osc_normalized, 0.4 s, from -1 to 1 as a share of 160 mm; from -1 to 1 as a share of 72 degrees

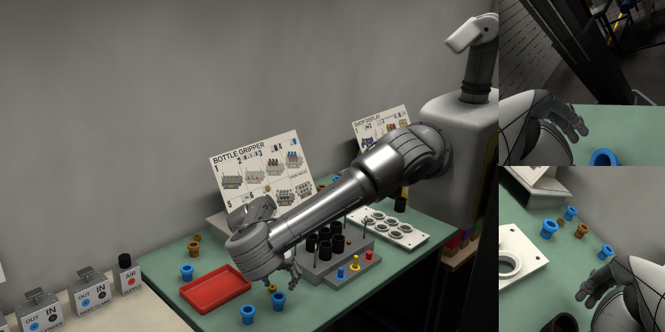R 474 -480 91, 0 0 -100, 97 25 0, 56, tips 13 15 134, 26 87 136, 6 87 136, -11 43 71. L 384 309 92, 0 0 -100, 71 70 0, 54, tips 13 -16 134, 25 -86 136, 7 -86 136, -11 -44 71. Base. Camera -431 1126 1016, 69 -59 -42, -66 -75 -1

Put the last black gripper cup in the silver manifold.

[-0.002, 0.008, -0.105, 0.000, 0.000, 0.000, -0.07, 0.000, 0.000, 0.000, 0.000, 0.000, 0.000, 0.000, 0.000, 0.000, 0.000, 0.000, 0.000, 0.000, 0.000, 0.000, 0.000, 0.000, 0.000, -0.04, 0.000, 0.000, 0.000, 0.000, 0.000, 0.000, 0.000, 0.000, 0.000, 0.000, 0.000, 0.000, 0.000, 0.000, 0.000]
